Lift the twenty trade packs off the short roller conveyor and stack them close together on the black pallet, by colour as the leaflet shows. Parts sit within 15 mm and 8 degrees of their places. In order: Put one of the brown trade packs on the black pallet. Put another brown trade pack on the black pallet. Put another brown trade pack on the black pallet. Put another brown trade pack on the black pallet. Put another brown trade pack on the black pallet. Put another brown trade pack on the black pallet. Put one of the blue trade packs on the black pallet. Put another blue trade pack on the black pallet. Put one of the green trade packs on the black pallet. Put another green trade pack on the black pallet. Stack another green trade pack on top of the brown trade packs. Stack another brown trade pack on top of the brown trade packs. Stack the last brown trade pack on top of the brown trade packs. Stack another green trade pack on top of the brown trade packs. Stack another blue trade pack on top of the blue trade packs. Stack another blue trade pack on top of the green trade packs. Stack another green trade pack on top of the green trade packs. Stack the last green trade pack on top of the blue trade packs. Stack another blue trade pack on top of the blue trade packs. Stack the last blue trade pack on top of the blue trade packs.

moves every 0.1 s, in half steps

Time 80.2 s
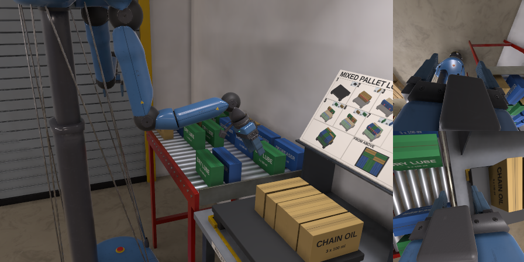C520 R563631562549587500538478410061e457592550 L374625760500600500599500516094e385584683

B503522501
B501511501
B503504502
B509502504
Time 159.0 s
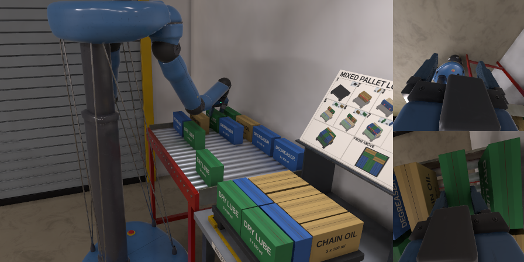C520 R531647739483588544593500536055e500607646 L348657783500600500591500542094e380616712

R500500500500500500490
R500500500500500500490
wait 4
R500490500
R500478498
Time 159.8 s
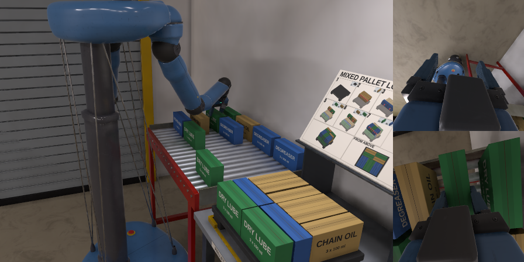C520 R531646739483588544593500536055e500607646 L348657783500600500591500542094e380616712

R498462498
R496450498502498500500
R494434495504496500500
R493424493504498500500
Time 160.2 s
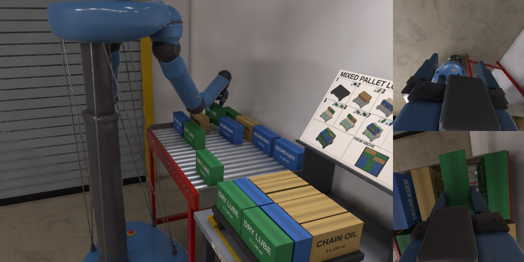C520 R530634739482587545593500537055e501606646 L348657783500600500591500542094e380616712

R493420493504498500500
R493420493506496501500
R497428490
R500442484504502500500
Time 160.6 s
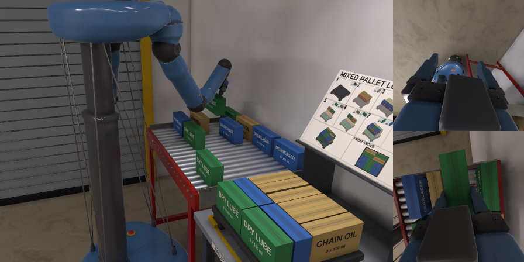C520 R529618737481586547592499538055e502604648 L348657783500600500591500542094e380616712

R510456469504508500500
R517468454502514500500
R527482441502520500500
R534492427502526500500
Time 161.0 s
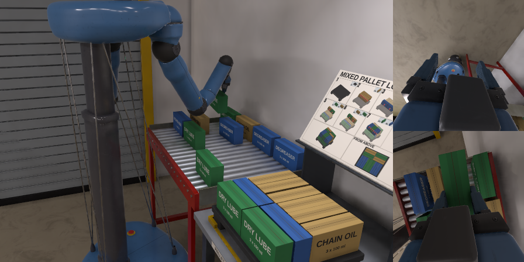C520 R534613726488585551597498526055e503607643 L348657783500600500591500542094e380616712

R540498414502530502500
R543500406502532502500
R545502403502534500500
R544502398502536500500
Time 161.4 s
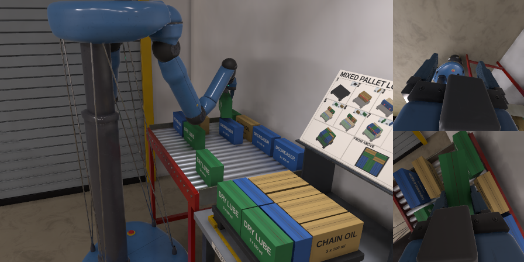C520 R544613705500584554600499501055e502614631 L348657783500600500591500542094e380616712

R544502396502536500500
R544500396502536500500
R540500394502536502500
R538502394502534502500
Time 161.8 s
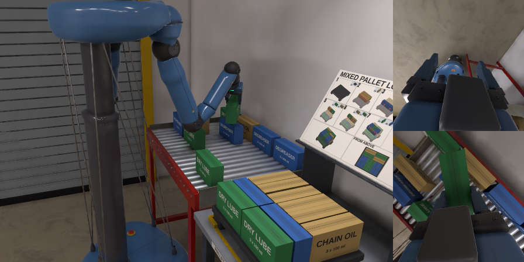C520 R553614682514584553597501474055e498619618 L348657783500600500591500542094e380616712

R536502393502534500500
R536502393502536498500
R534502393502536500500
R531500391502534500500
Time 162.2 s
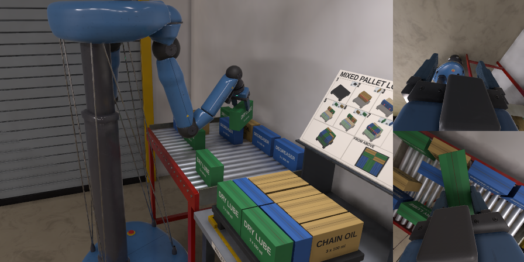C520 R560614662526583550588501452055e494622608 L348657783500600500591500542094e380616712

R529500389502534498500
R529500389502536498500
R525500388502536500500
R521498390502534500500
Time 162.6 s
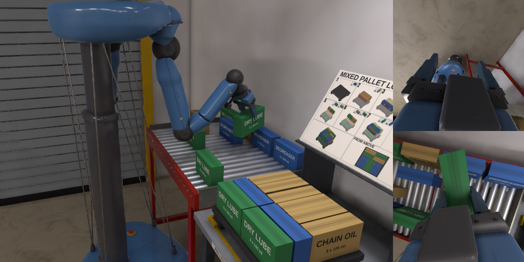C520 R567615634540582542570503429055e489624601 L348657783500600500591500542094e380616712

R519498389502534498500
R517498387502534498500
R511498387502532498500
R507498386502532498500
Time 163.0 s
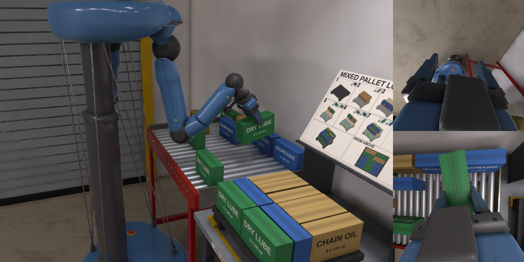C520 R570614610550580533551504414055e486624597 L348657783500600500591500542094e380616712

R501496385500532498500
R497496387500532498500
R493496386502530496500
R491494386502530496500
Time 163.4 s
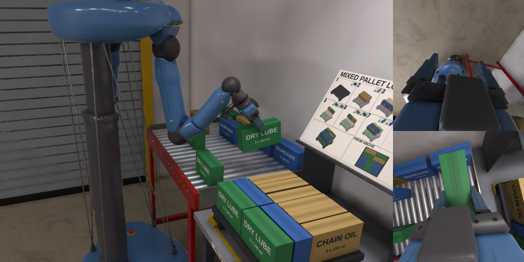C520 R570614585557579522530505405055e484624594 L348657783500600500591500542094e380616712

R491494386500532498500
R495494385500534500500
R501494383500534500500
R505496382500536500500
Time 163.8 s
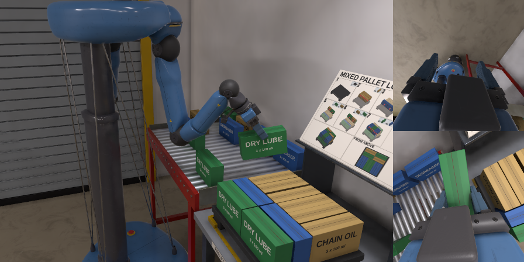C520 R569613559561579507505505400055e487624588 L348657783500600500591500542094e379616712

R509494384500538500500
R513492387498538500500
R519492389498538502500
R524494394500538504500
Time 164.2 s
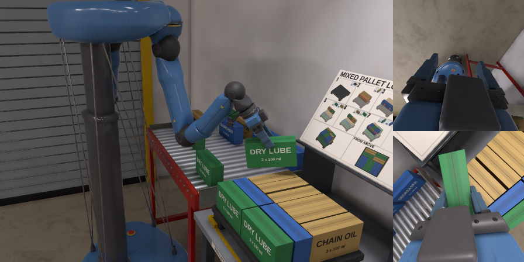C520 R573612535559580489476505403055e493621580 L348657783500600500591500542094e380616712

R530494399500538504500
R531492403500538504500
R535492407500538504500
R538492412502538504500
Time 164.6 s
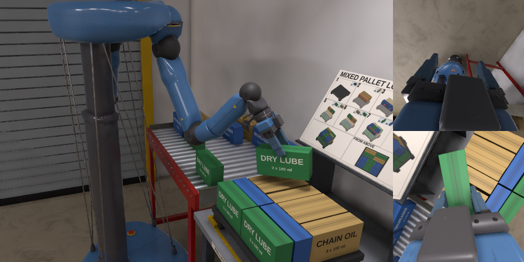C520 R580611514550582474449504414055e503616571 L348657783500600500591500542094e380616712

R542492418502538504500
R545492423501538506500
R547492423501538506500
R547492425504538504500
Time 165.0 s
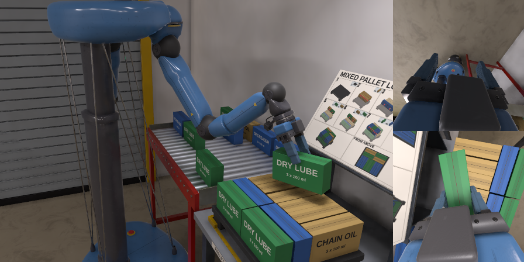C520 R590611497537585463426502432055e515606563 L348657783500600500591500542094e379616712

R544492431504536504500
R542492436502532504500
R537492444502528504500
R532494453502524502500
